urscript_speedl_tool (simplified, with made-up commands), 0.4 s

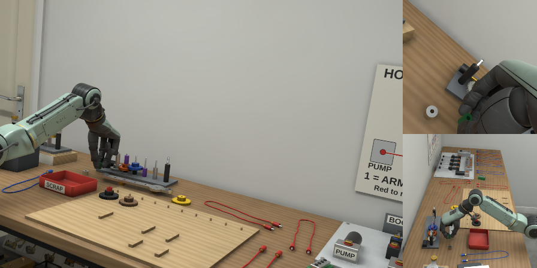R -297 384 1476, 0 100 0, 40 0 92, 6, tips 20 43 149, 31 70 150, 8 67 150, -13 49 73. Base. Camera 439, 2 17 99, 99 -12 0

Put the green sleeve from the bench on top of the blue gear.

speedl(in_tool([-0.106, 0.123, -0.132, 0.00, 0.00, 0.00]), a=5)
rq_move(255)
set_thumb([0.000, 0.000, 0.000])
set_index([0.000, 0.000, 0.000])
set_middle([0.000, 0.000, 0.000])
set_ring([0.000, 0.002, -0.006])
set_base([0.000, 0.000, 0.000])
